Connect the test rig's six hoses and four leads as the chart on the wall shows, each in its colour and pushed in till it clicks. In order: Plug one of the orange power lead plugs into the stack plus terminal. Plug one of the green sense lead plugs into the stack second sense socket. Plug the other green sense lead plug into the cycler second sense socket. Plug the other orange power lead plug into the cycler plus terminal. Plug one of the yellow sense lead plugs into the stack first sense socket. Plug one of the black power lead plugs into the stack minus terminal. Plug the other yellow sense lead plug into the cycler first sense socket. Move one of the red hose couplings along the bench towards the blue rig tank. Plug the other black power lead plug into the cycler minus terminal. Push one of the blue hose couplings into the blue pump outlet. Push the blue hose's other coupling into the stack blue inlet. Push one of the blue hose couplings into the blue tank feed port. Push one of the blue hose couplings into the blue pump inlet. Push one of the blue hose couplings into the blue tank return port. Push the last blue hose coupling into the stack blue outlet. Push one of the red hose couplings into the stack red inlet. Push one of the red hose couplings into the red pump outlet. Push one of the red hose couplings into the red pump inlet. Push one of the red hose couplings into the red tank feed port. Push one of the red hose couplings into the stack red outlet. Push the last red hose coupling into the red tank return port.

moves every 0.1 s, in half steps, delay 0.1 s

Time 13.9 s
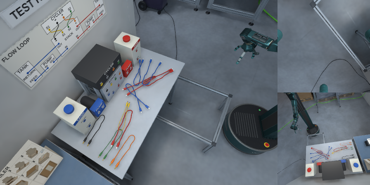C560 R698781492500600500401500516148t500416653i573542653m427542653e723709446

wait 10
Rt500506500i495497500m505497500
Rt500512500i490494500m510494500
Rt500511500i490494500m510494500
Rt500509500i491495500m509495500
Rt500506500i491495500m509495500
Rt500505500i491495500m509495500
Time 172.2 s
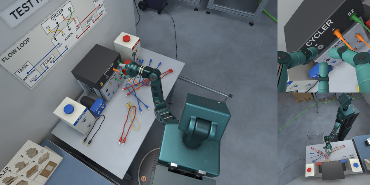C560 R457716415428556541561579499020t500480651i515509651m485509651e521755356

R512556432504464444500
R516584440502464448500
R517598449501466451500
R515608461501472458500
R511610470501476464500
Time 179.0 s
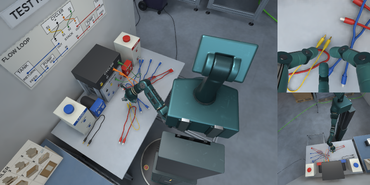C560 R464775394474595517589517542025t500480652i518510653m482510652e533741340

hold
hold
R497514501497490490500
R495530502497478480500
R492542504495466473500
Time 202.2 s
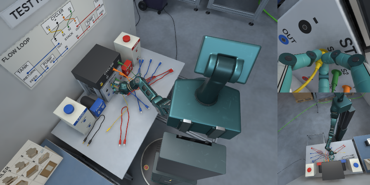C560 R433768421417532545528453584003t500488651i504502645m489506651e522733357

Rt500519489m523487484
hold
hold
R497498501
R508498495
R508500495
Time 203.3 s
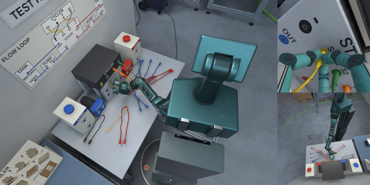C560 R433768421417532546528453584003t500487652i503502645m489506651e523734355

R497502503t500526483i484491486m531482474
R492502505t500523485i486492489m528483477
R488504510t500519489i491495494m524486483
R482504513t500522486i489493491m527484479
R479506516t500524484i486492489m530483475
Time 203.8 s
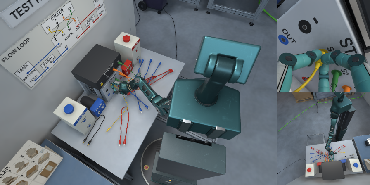C560 R433768421417532545528453584003t500488651i503502645m489506651e522733357

Rt500525484i484491487m531482475
Rt500525484
hold
hold
R479506518
R474506518
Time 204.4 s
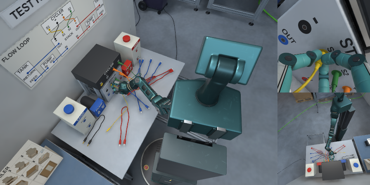C560 R432768421417532545527453584002t500488651i503502644m489506651e522732357

R472506517
R471506515
R474504514
R475502516
R476502519
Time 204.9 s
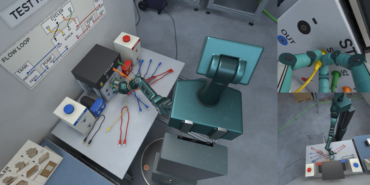C560 R432768422417532545528453584002t500488651i502501643m489506651e521732358

R479502522
R486512516i489494493
R485514518
R486516516
R484520515
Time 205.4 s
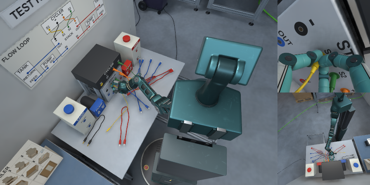C560 R431768422417532545528453584000t500489650i499499641m490506650e521731359

R482520513
R481520510
R481516510
R482514513
hold
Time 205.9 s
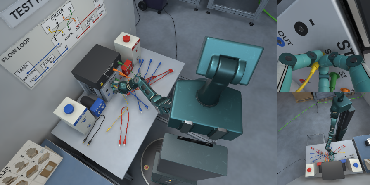C560 R431768422417531546528453584000t500489650i499499641m490506650e521732358

hold
R491510507
R497506503
R503502499t500525484i489494492
R508500495
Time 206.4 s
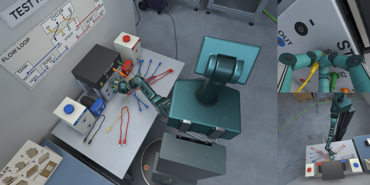C560 R431767422417532546528453584000t500489650i498499641m490506650e521732357

R508500495
Rm530482474
Rt500525484
Ri493496496m528484475
Rt500525483i492495496m529483473
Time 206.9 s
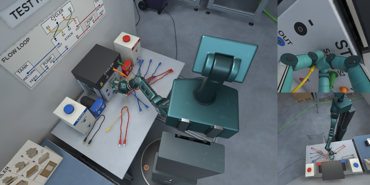C560 R432767422417532546528453584000t500491650i494497637m494504650e523733356

R500502500t500499503i520512516m500500503
R497500501t500491503m491505503
Rt500487502i525514515m487507502
R498500499
hold
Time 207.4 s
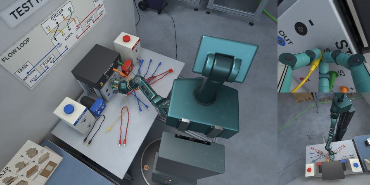C560 R432767422417532546528453584012t500483653i510506650m487508653e522733356

Ri507504503
Ri507504503
R500496500i508504503
R514486492i508505503
R530474483i508505503
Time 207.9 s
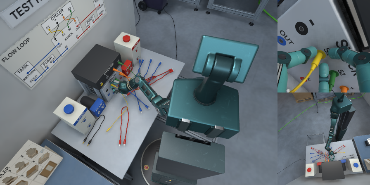C560 R433766421417532545528453584025t500478653i516509651m481511653e523733356

R543468476i503502501
R551464472i498499500
R546466474i497498499
R535474481i497498499
R519486490
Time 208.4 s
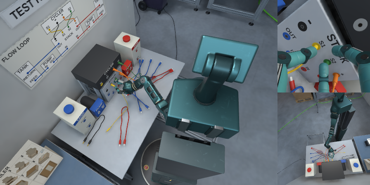C560 R443758416417532546528453584029t500478653i521512653m481511653e530738348

hold
hold
hold
R505498481
R513496458
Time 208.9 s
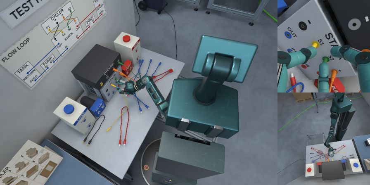C560 R445757414417532545528453584028t500478653i520511653m481511653e532739347

R522494442
R524492436t500501500
R523492432500500500500
R518492430499500497500
R501482428492502493500
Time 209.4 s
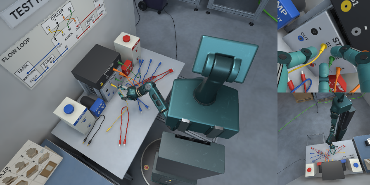C560 R450755400417532546528453584028t500478653i520511653m481511653e538743334

R480468428486504486500
R448454440476506478500
R422444452467506473500
R410438460462508471500
R408438460461508468500
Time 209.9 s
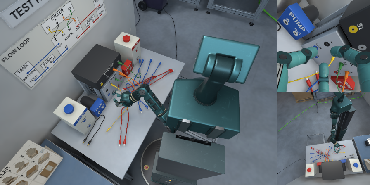C560 R442746383425551542525463589028t500479653i520511653m481511653e532742335

R409440458461508468500
R412438457460508470500
R412438457459508472500
R413440457460508475500
R417444460462508477500
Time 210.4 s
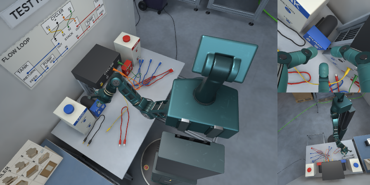C560 R419731371447581523526489596028t500479653i520511653m481511653e498724349

R421448464463508478500
R440458471470506483500
R461470479478504490500
R480486490
R494494498496502500500
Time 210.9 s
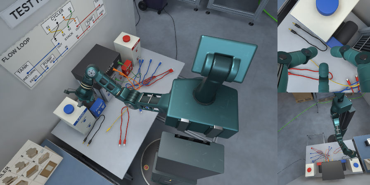C560 R402719362464593501532512594028t500479653i520511653m481511653e479701354

hold
hold
hold
hold
B496500500
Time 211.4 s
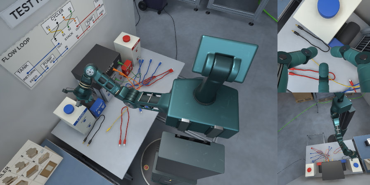C560 R401719362464593499533514593028t500479653i520511653m481511653e479700354

B485500500
B470500500
B456500500
B447500500
B443500500
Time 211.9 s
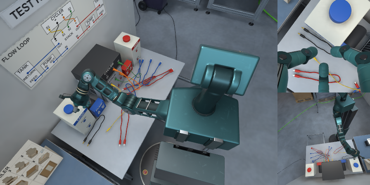C560 R398719349464593499533514593028t500479653i520511653m481511653e476701344

B445500500
B454500500
B467500500
B483500500
hold
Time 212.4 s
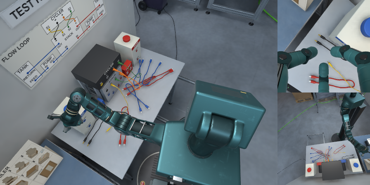C560 R391719324464593500533513594028t500479653i520511653m481511653e470701319

hold
hold
hold
hold
hold
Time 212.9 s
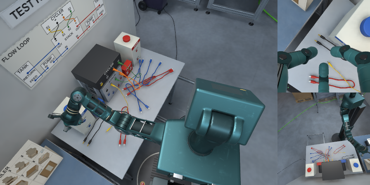C560 R392719326464593499533514593028t500479653i520511653m481511653e470701318

hold
hold
hold
R500502500
R501510498e500510500
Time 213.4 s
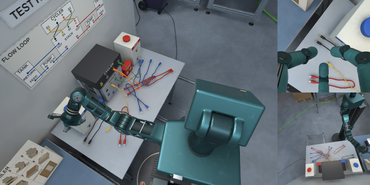C560 R392719326464593499533514593028t500479653i520511653m481511653e470701318

R501520498e500520500
R500528500e500530500
R499534502e500536500
R500544500e500542500
R500550500e503546499
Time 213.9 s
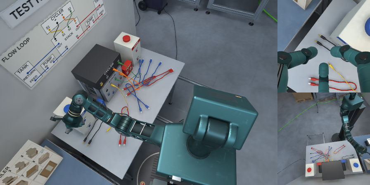C560 R392726325464593499533514593028t500479653i520511653m481511653e470706318

R501552498e503548499
R503546499e502546501
R502542501e500542500
R500542500e500540500
R500540500e500540500
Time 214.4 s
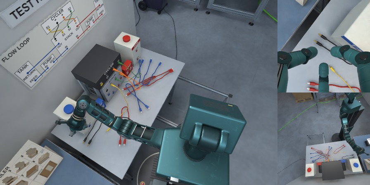C560 R392738325464593499533514593028t500479653i520511653m481511653e470718317

R500542500e500542500
R500540500e500542500
R500542500e500542500
R500540500e500542500
R500544500e500544500
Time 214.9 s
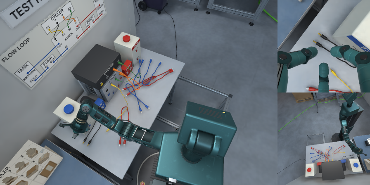C560 R392749325464593499533514593028t500479653i520511653m481511653e470729317

R500542500e500544500
R500542500e500544500
R502544501e500544500
R502542501e500544500
R500544500e500544500
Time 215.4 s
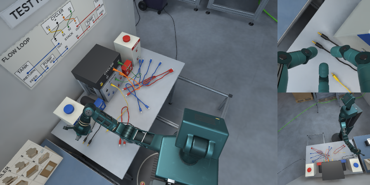C560 R392761325464593499533514594028t500479653i520511653m481511653e470741317

R500542500e500544500
R501544498e500544500
R500542500e500544500
R500546500e500546500
R500546500e500546500
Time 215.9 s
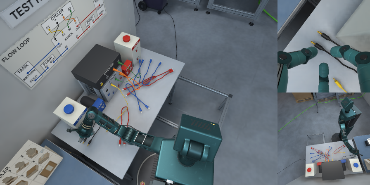C560 R392773325464593499533514594028t500479653i520511653m481511653e470752317

R500546500e500546500
R500544500e500544500
R500542500e500542500
R502534501e499538502
R502526501e497534501
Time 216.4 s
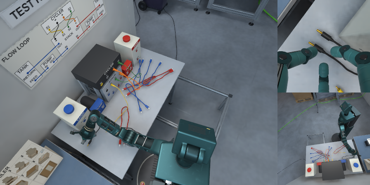C560 R392784325464593499533514593028t500479653i520511653m481511653e470764318

R500516500e497522501
hold
hold
hold
hold
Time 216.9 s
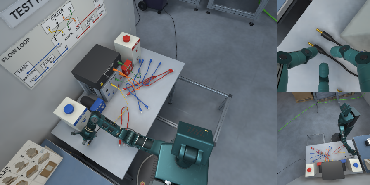C560 R392787325464593499533514594028t500479653i520511653m481511653e470769318

R500502500495502490500
R497502501489504479500
R495502502485504471500
R496504505482504468500
R498502506483504470500
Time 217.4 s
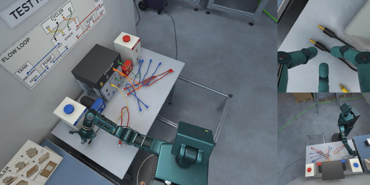C560 R391788325480598492537515591028t500479653i520511653m481511653e466761319

R499502504487504478500
R500502500493502489500
hold
R502500501500500500500
hold
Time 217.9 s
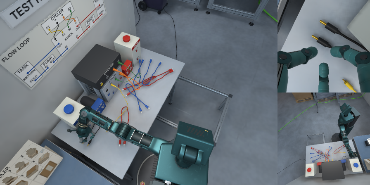C560 R392788326492598484541517589028t500479653i520511653m481511653e462746322

R500504500
R496524492
R495544485500502500500
R496556483
R497556486
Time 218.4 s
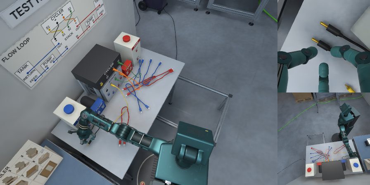C560 R391794324493598484542517589028t500479653i520511653m481511653e462748321

R496550492500500500500
R499540497
R500522500
Rt500501500i497498500m503498500
R502506501498500499500i496497500m505497500
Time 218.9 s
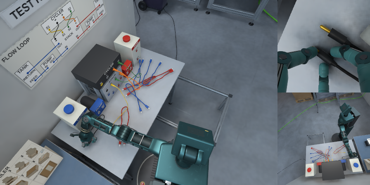C560 R390804322493598484542517589027t500478653i519511652m481511653e462751320

R499508502496500500500
R499508502495500502500i496497500m505497500
R502510501i496498500
R502510501498500499500t500503499i498499499m502499499
R503510497498500499500t500507497i494497496m506496496
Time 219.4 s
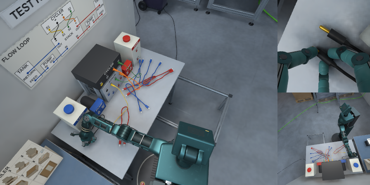C560 R390804323491598482542520588019t500479653i515508653m487508653e462751321

R516504491t500508497i493496496m508496496
R532498482496500500500t500507497
R548492475490500503500i493496497
R557486472484500509500t500504498i492496496m507496496
R547492483474500514500t500502499m508496496
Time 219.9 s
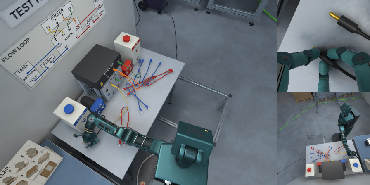C560 R397803319489597477542526587016t500483651i514508652m487507652e467764319

R525504496461500518500
R509512505454500519500i492496497m508496496
R504512508454500521500i493497497m508497496
R504508508454500521500i493497497m508497496
R504504508456500522500i492497497m508497496
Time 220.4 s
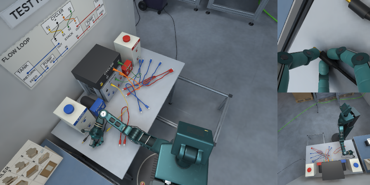C560 R402803317473579445534561572015t500483651i514508651m487507652e477775324

R504504506463500518500i493498497m508497496
R503504503472500513500t500501500i493498497m508498496
R502502501483500506500t500502499
R500502500
hold
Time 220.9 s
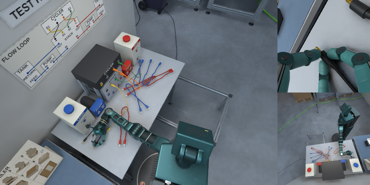C560 R402803318465558427526581553014t500485650i514508652m487507652e479771330

hold
hold
hold
hold
hold
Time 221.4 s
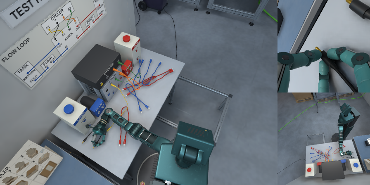C560 R402803318465559427526581553013t500486649i514508651m487507652e478771330

hold
hold
hold
hold
hold
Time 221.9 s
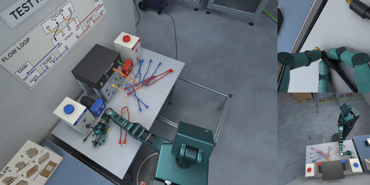C560 R402803318465559427526581553013t500486649i514508651m487507652e478771330

hold
hold
hold
hold
hold
R500496500t500502499i491495495m509495495
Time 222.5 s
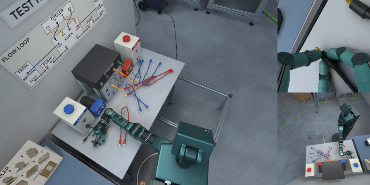C560 R402803318465559427526581553013t500486649i514508651m487507652e478771330

R500490500t500508496i483490490m517490489
Rt500514492i476486483m524486482
Rt500512494m524486483
Rt500509495i476486483m524486483
hold
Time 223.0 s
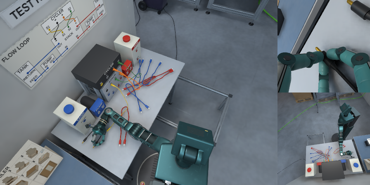C560 R402802318465559427526581553009t500491647i513507651m488507651e479771330

hold
R505476498500502500500
R510450497500504500500i476487483
R516428497500506500500i476487483
R516416497500508500500i476487483m525487483
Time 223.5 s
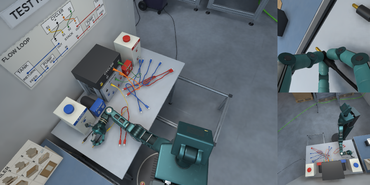C560 R403796318464559428527581553009t500491648i513507651m488507651e481775329

R515410501500510500500i476487483m525487483
R511408504498512499500i475487483m525487483
R508410507497514501500i475487483m525487483
R505410510499514502500t500508496i475488483m525487483
R501408513500514500500i475488483m525488483
